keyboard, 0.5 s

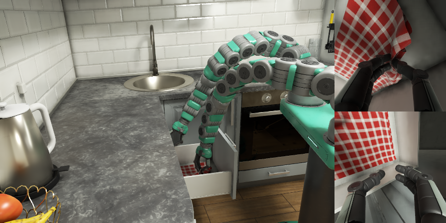R -20 731 1376, -52 85 -6, -85 -52 1, 22, tips 0 -20 146, 12 19 146, -12 19 147. L 141 848 1271, -18 98 -1, 74 13 -67, 0, tips 0 12 145, 12 -4 147, -12 -3 147. Camera 1324, -2 36 93, 100 6 0

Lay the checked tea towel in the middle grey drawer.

L> a15 r29 w17
